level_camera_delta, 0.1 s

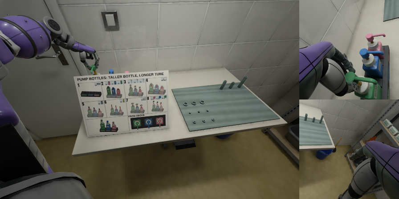R 542 151 -26, 0 100 0, 60 0 80, 96, tips 15 -12 123, 21 106 124, 4 106 125, -13 107 122. L -310 334 581, 2 100 -3, -71 -1 -71, 17, tips 15 -28 124, 24 -61 126, 5 -60 125, -10 -43 56. Base. Head 37 46. Camera 559, 0 72 70, 100 0 0

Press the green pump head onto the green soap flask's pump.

R500500500 L501507500499500499486t503476492i497515495m500510496r500500500
